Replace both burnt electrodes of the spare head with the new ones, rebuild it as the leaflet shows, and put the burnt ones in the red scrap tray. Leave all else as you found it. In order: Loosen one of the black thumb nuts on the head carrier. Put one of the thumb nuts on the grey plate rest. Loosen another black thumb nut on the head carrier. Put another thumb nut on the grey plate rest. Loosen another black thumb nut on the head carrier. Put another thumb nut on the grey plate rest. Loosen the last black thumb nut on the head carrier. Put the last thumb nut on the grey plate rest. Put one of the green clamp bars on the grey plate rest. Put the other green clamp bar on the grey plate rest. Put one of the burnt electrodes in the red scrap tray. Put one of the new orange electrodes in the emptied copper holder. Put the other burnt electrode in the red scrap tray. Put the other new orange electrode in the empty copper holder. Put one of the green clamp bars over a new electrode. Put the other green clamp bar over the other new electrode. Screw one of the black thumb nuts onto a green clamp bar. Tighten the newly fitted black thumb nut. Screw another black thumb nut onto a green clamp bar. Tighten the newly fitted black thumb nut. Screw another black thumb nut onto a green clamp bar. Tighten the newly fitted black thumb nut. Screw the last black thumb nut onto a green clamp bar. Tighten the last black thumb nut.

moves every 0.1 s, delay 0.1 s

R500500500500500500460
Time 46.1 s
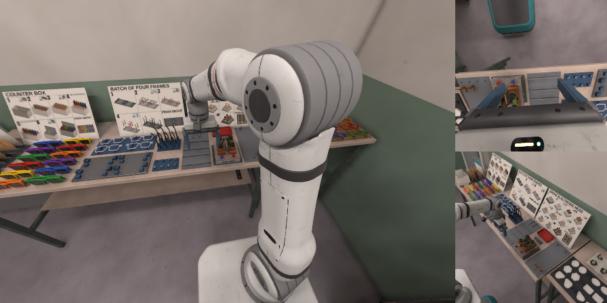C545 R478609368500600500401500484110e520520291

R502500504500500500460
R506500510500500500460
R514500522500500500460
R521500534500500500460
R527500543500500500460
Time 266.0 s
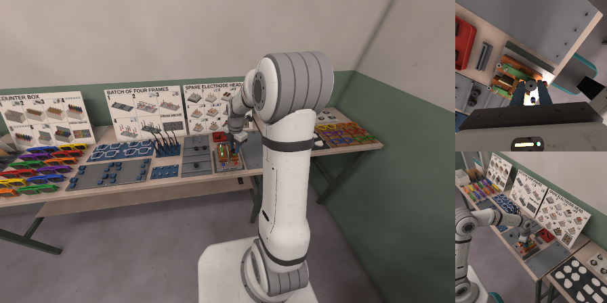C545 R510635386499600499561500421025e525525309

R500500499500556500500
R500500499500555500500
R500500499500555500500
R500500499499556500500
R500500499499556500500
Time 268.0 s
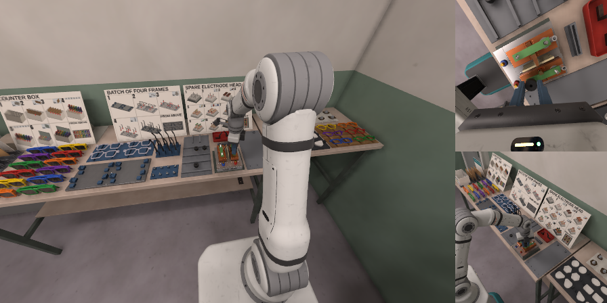C545 R512635385500600500531500595025e525525309

R499500500500556500500
R499500500500552500514
R499500500500533500506
hold
R500500500
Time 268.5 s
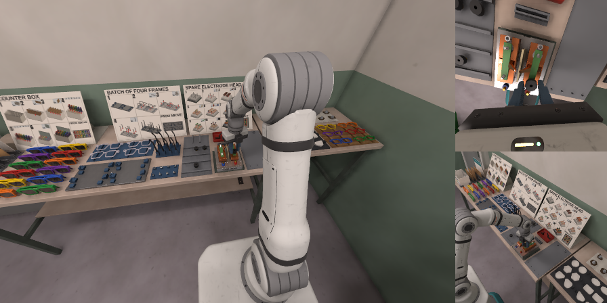C545 R511635385500600500590500543031e525525309

R501499500500500500500
hold
R500500500
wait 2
R500500500500477500500
R500500500500454500500
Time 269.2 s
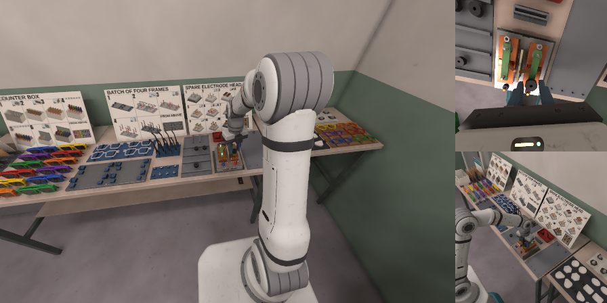C545 R511635385500600500590500543031e525525309

R500500500500445500500
R500499499500445500500
R500499499500445500500
R500500500500444500500
R500500500500444500500
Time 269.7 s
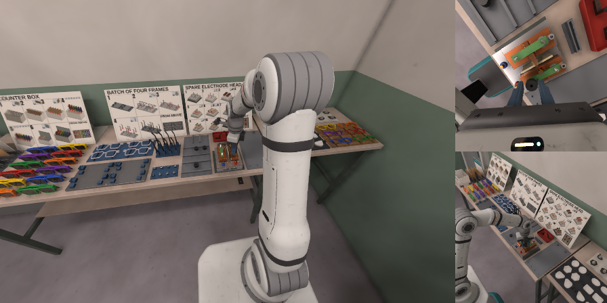C545 R512635385501600500518500598031e525525309

R500500500499444500500
R500500500499445500500
R500500500500445501500
R500500500500444501500
R500499500500444500500
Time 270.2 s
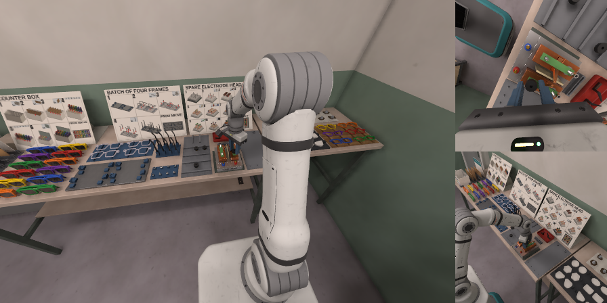C545 R512635386501600500432500574031e525525309

R500500500500445500500
R500500500500445500500
R500500500500444500500
R500500500500444500500
R500500500500445500500
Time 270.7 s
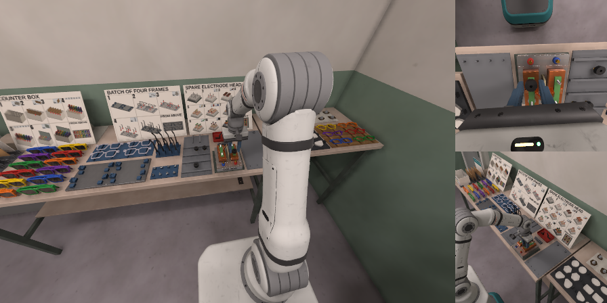C545 R511635386500600500402500480031e525525309

R500499500500445500500
R500500500500444500500
R500500499500444501500
R500500499500445501500
R500499500500445500500
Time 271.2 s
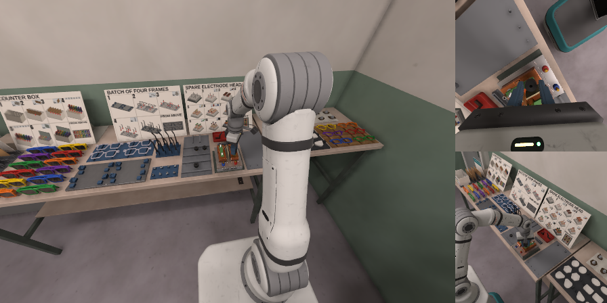C545 R511635386499600500477499403031e525525309

R500500500501444500500
R500500500500444500500
R501500500500445500500
R500500500500445500500
R500500500500444501500
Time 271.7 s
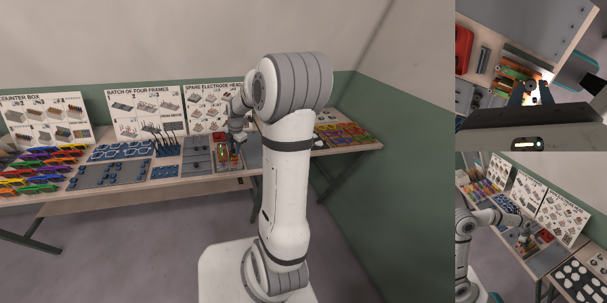C545 R510635386500600499564499423031e525525309

R500499500500448501489
R500500500500467500500
hold
hold
hold
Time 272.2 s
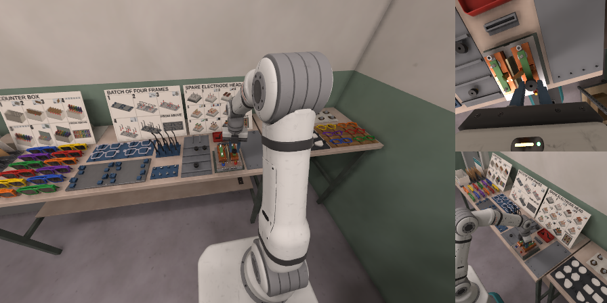C545 R511635385500600499600500492025e525525309

hold
R500500500500504500500
R500500500500523500500
R500500500500543500500
R500500500500553500500
R501500500500555500500
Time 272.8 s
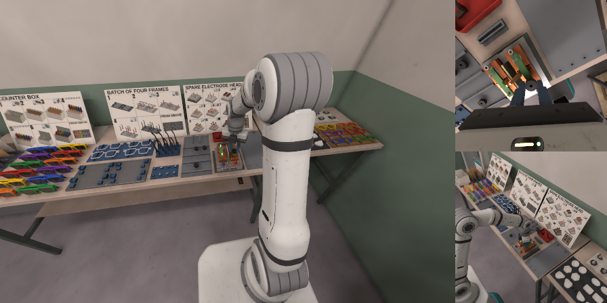C545 R511635385500600499592500461024e525525309

R501499500500556500500
R501499500500556499500
R501500499500556499500
R501500499500555500500
R500500499500555500500
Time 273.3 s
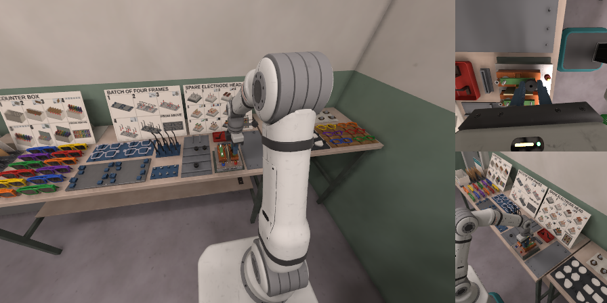C545 R511635386499600500514500401024e525525309

R500499499499556500500
R500500499499556500500
R500500499499556500500
R500500499499555500500
R500499499500555500500
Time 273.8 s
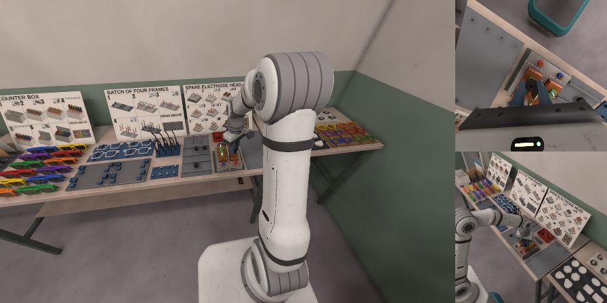C545 R511635386499600500429500429024e525525309

R500499499500556500500
R500499499499556500500
R500499499499556500500
R500499499499556500500
R500499499500555499500
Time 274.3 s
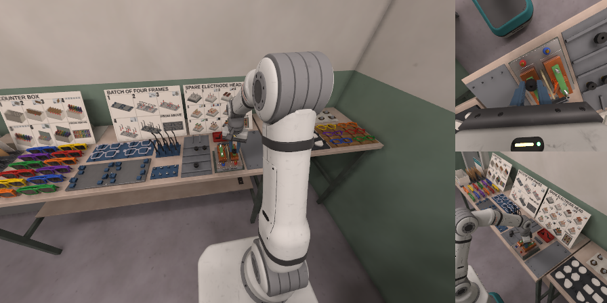C545 R512635386500600500403500524024e525525309

R500499499500555499500
R500499499499556500500
R500499499499556500500
R500500499500556500500
R500500499500555500500
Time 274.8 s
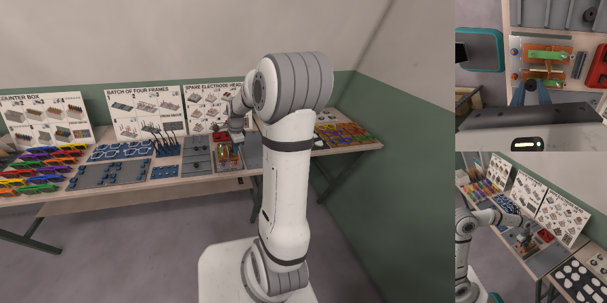C545 R512635385500600500480500598024e525525309

R500500499500555500500
R500500499500556500500
R500499499500556500500
R500499499499552500515
R500499499499533500507
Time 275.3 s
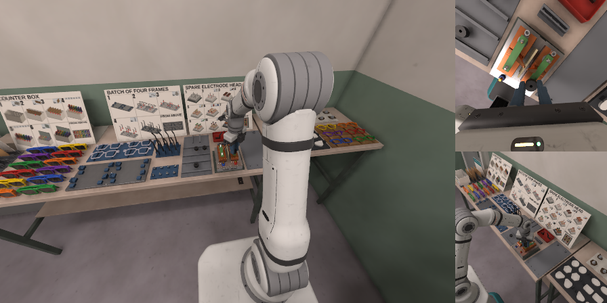C545 R511635385500600500574500567024e525525309

R500499500500512500500
R500500500
hold
hold
hold
R500500500500478500500
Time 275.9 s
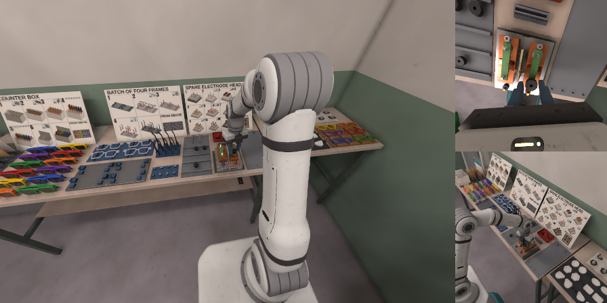C545 R511635385500600499590500543031e525525309

R500500500500457500500
R500500500500448500500
R500500500500447500500
R500500500500447500500
R500500500500447500500
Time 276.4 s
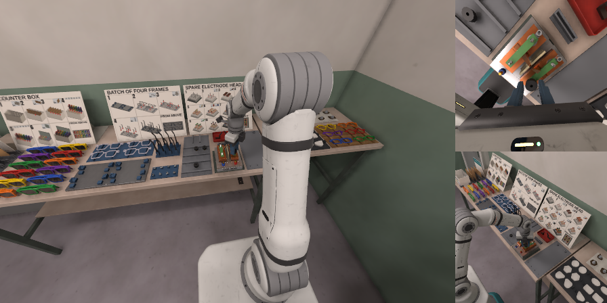C545 R511635385501600499541500591031e525525309

R500500500500447501500
R500500500500447501500
R500500500500448500500
R500500500500448500500
R500500500500447500500
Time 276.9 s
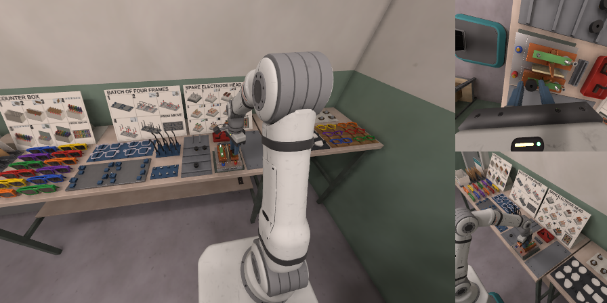C545 R512635386500600500447500585031e525525309

R501500500500447500500
R500500499500447500500
R500500499500447500500
R500499500500447500500
R500499500500447500500
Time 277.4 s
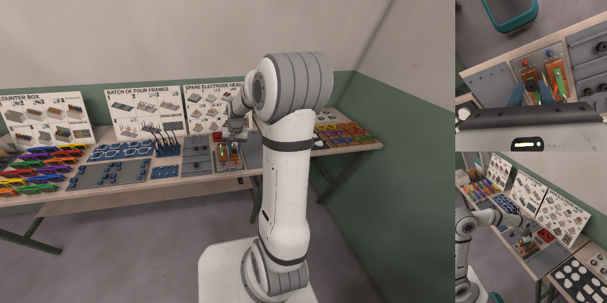C545 R511635386500600500400500504031e525525309

R500500500500447500500
R500500500500448500500
R500500500500448500500
R500500500500447500500
R500500500500447500500
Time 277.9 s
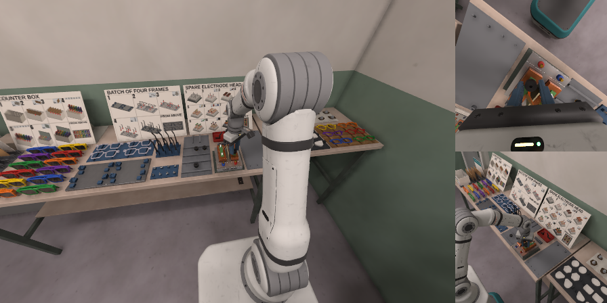C545 R511635386500600500441500419031e525525309

R500500500500447500500
R500500500500447501500
R500500500500451501482
R501500500500469500500
hold
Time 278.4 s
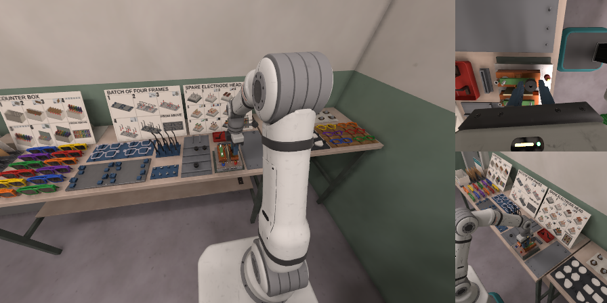C545 R510635386499600499532500405029e525525309

R500500499500498500500
R500500499500504500500
R500500499500524500500
R500500499500544500500
R500500499500555500500
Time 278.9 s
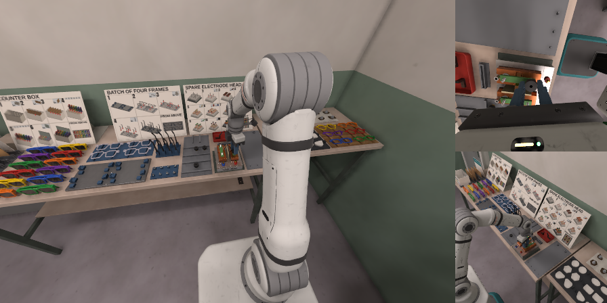C545 R510635386499600500529500404025e525525309

R500500499500557500500
R500500499499557500500
R500500499499557500500
R500500499499558500500
R500499499499557500500
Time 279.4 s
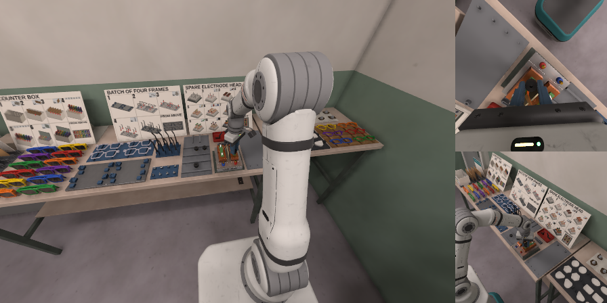C545 R511635386499600500434500425025e525525309

R500499499499556500500
R500499499499556500500
R500499499499557500500
R500499499499557500500
R500499499500557500500
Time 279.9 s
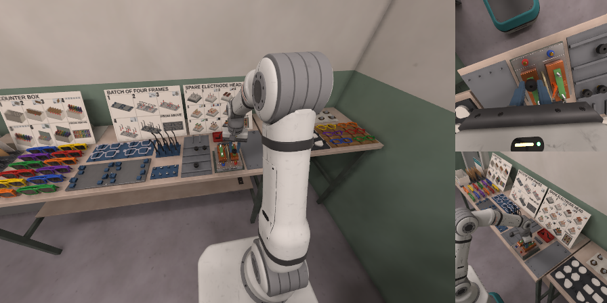C545 R512636386500600500402500520025e525525309

R500499499500557500500
R500499499499557500500
R500499499499557500500
R500499499499557500500
R500499499499556500500
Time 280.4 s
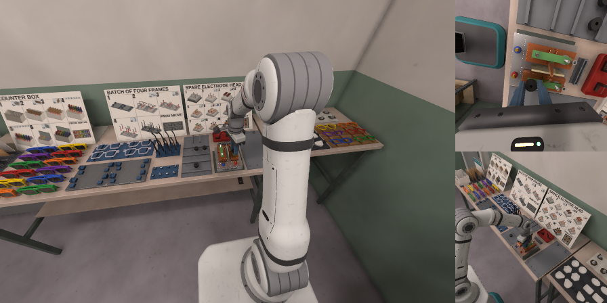C545 R512636386500600500458500591025e525525309

R501500499500550499500
R501500499500540499500
R500500499500523500500
hold
hold
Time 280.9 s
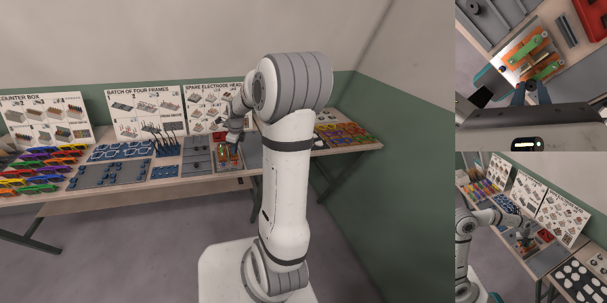C545 R511635385500600500542500591024e525525309

R500500499499502500500
hold
hold
R500500499500501500515
R500500499500501500508
hold
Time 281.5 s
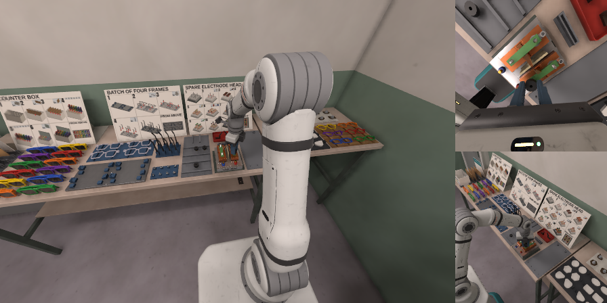C545 R511636385500600500543500590029e525525309

hold
hold
hold
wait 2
R500492500
R499485501500498500507
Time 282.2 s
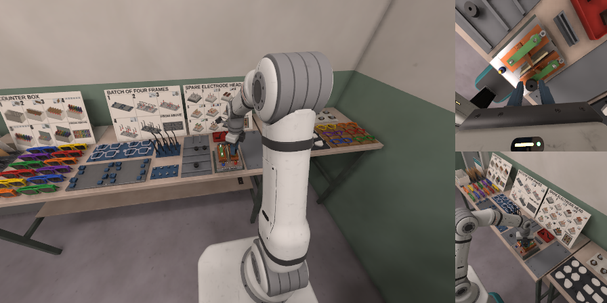C545 R511635385500600500544500590031e525525309

R494481503500488500500
R487482508500475500500
R473486516500462500500
R461491524500453500500
R453496528500450500500
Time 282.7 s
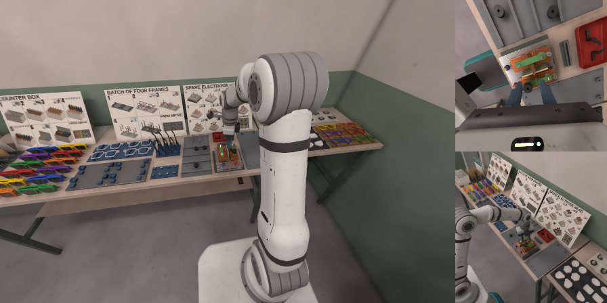C545 R505627389501600500512500599036e523525309

R451499528500450501500
R451502527500449501500
R454505526500449500500
R460514523500448500500
R468524518500448501500
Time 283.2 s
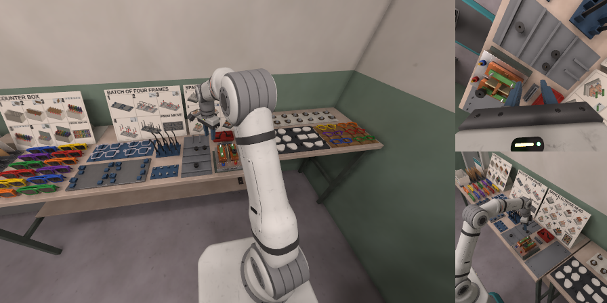C545 R481627404501600500427501568038e511535323

R479532512500451501500
R487535507500457501500
R494528504501469501500
R498519502501481500500
R501508500500491500500
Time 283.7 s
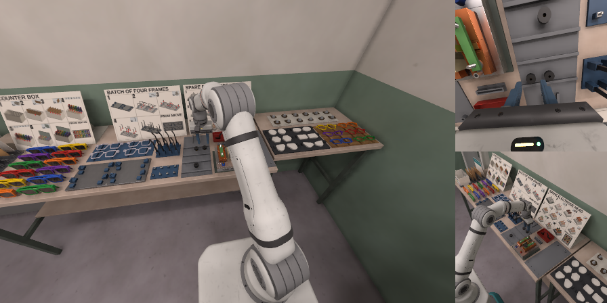C545 R470642411500600500400500493038e504545333

hold
hold
R500500500
hold
hold
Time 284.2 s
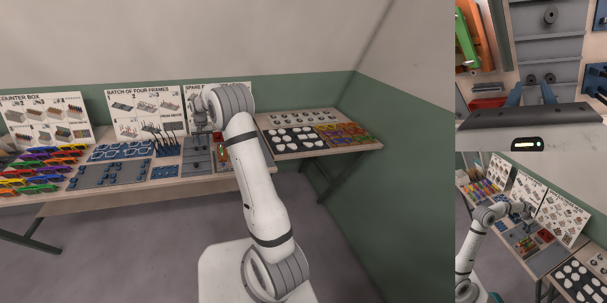C545 R470645411500600500401500485038e504546334

hold
R500506500
R500514500
R500519500
R500519500
R500512499
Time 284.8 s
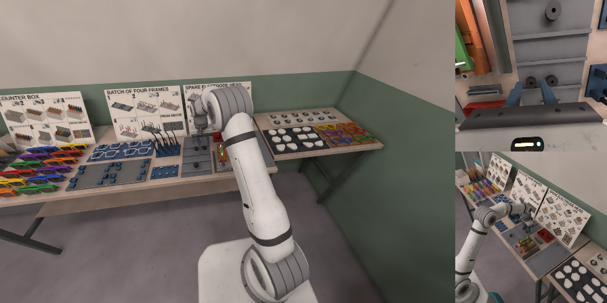C545 R470650411500600500401500485038e503548335

hold
hold
R500499500501500500479
hold
R500499500500500500500
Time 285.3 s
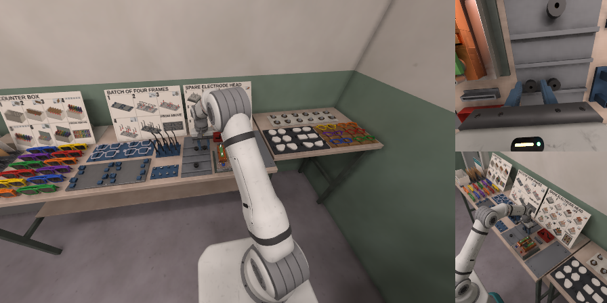C545 R470653411500600500401500486036e503549336

hold
R501500500
hold
hold
R500500500500500500490
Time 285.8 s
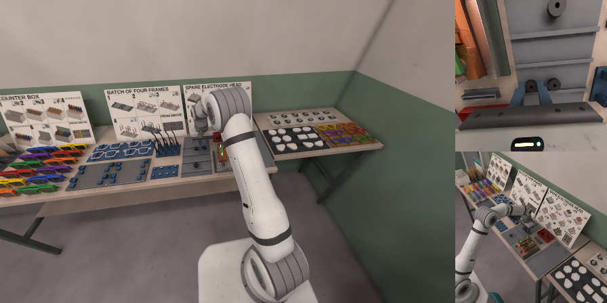C545 R470653411500600500401500486025e503549336

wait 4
R500491500
R500482500500497500500
R501475499500485500500
R502472499500470500500
R505469499500457500500
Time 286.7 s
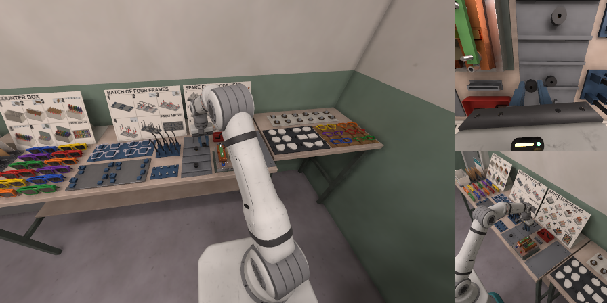C545 R470645411500600500404500471025e504546334

R508466498500449500500
R513469497500445500500
R517473496500444500500
R523479495500444500500
R529484493500444500500
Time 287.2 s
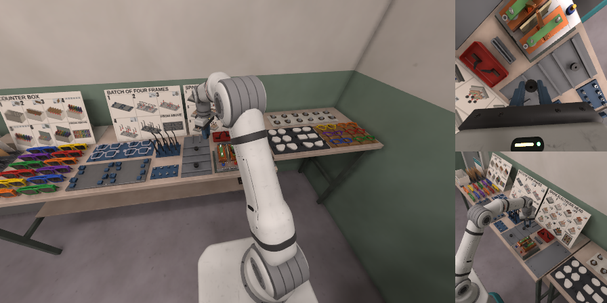C545 R476629409499600500470500405025e508539328

R536491491500444500500
R540496490500444500500
R542499490500444500500
R542502490500444500500
R540505490500444499500
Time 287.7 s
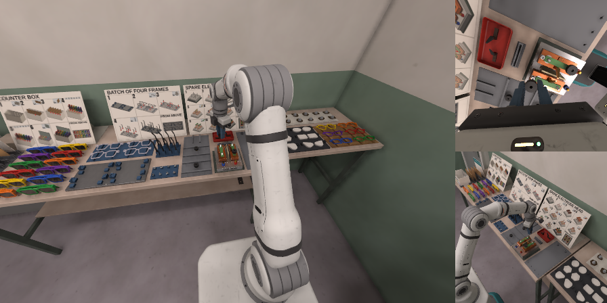C545 R496626404499600499566500425025e518532321

R534507491500447499500
R522509494500458500500
R512509497500472500500
R504506499500486500500
R501502500500495500500
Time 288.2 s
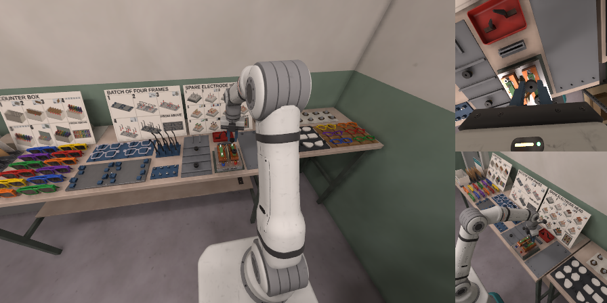C545 R509630400500600499600500490025e524530318

hold
hold
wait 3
R499502500
R499505500
R500507500
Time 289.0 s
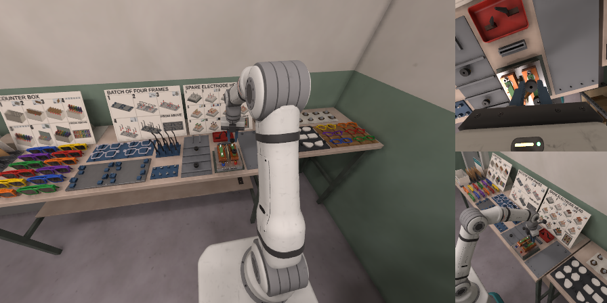C545 R509631400500600499600500492025e524530319

R500507500
hold
hold
hold
R500504499
R500507499500504500500
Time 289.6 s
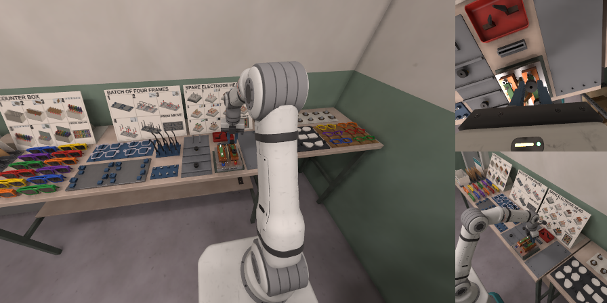C545 R508633400500600499600500492025e523531320

R500506500500523500500
R500502500500543500500
R499502499500554500500
R499502499500556500500
R499502499500556500500
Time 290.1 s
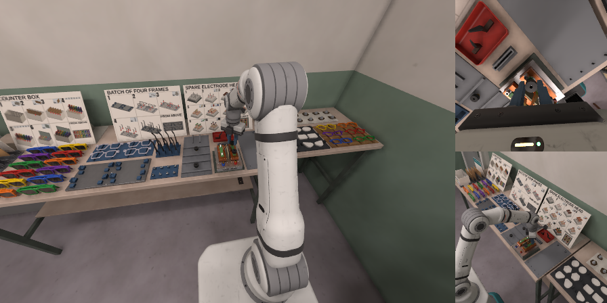C545 R508635401500600499582500443025e523531320

R499502500500556500500
R499502500500556500500
R499501500500557500500
R499501500500557500500
R499501500500556500500
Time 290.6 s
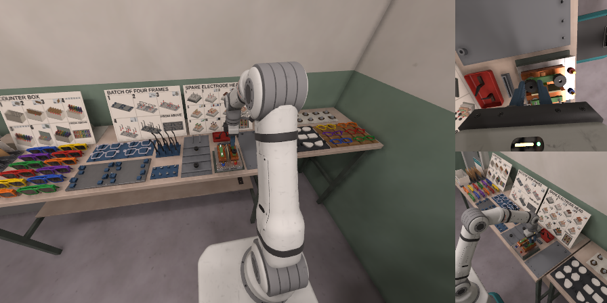C545 R509635401499600500494500400025e523531320

R499501500499556500500
R499501500499556500500
R499501500500556500500
R499501500500556500500
R499502501500557500500
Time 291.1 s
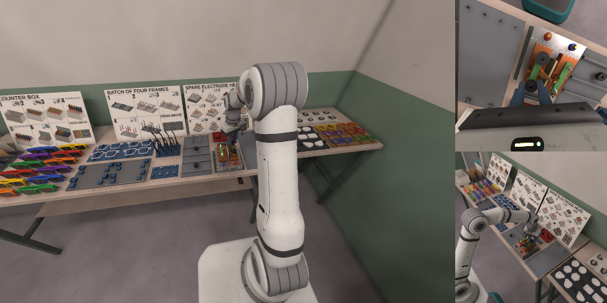C545 R509635401500600500411500454025e523531320

R499502501500557500500
R500502501500556500500
R500502501500556500500
R500501501500556500500
R500501501500556500500
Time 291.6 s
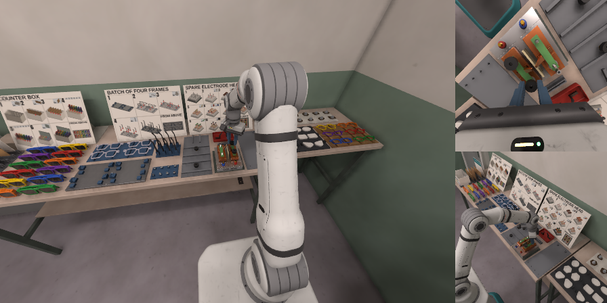C545 R509635401500600500410500543025e523531320

R500501500500556500500
R500501500500556500500
R500501500500556500500
R500501500499556500500
R500501500499556500500
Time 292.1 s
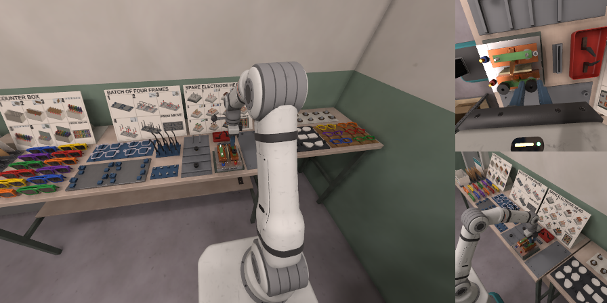C545 R509635400500600500500500600025e523531320

R500501500500556500500
R500501500500556500500
R500501500500552500515
R500501499500533500506
R500501499500512500500
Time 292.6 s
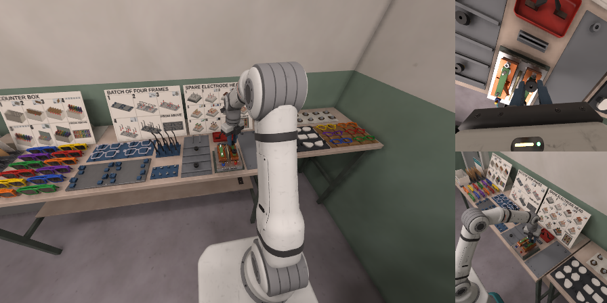C545 R509635400500600500585500553027e523531320

R500500500500502500500
hold
hold
hold
hold
R500499500500477500500
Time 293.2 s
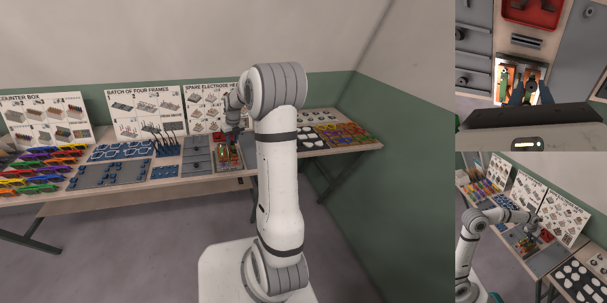C545 R509636400500600499590500543031e523531320

R500499500500454500500
R500499500500445500500
R500500500500445500500
R500500500500445500500
R500500500500444500500
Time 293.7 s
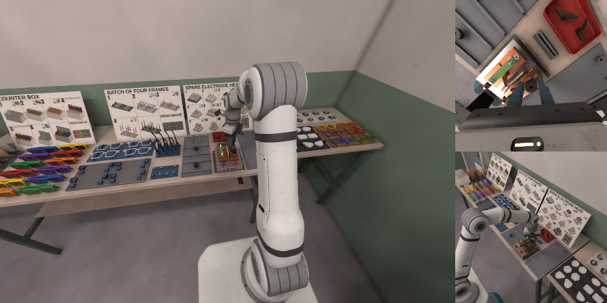C545 R509635400501600500538500592031e523531320

R500500500500444500500
R500499499500445500500
R501499499499445500500
R500499500499444500500
R500500500500444501500
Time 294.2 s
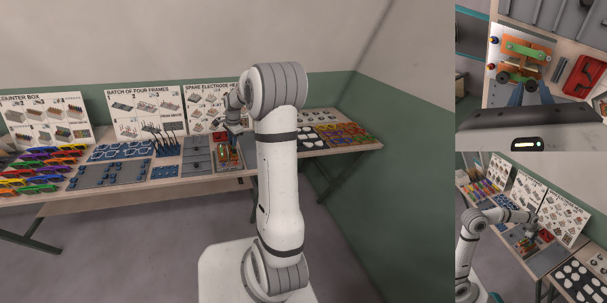C545 R510635400501600500441500581031e523531320

R500500500500445501500
R501499500500445500500
R500500500500444500500
R500500500500444500500
R500499500500445500500
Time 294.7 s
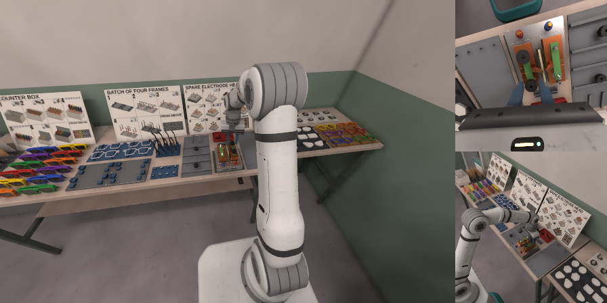C545 R509635401500600500400500490031e523531320

R500499500500445500500
R500500499500444500500
R500500499500444500500
R500500500500444501500
R500499500500445501500
